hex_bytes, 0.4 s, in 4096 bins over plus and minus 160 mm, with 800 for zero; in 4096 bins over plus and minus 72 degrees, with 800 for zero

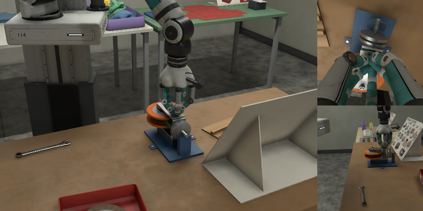R 57 532 1036, 0 100 -1, -96 0 26, 3, tips 0 -10 145, 7 -5 144, 8 5 145, -2 10 145, -10 4 145. Camera 664, 0 45 89, 100 -1 0

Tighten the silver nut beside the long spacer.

8098047D880280080BFFF8007DC80D8247E881581981B8107F983180E7CE7FE80F
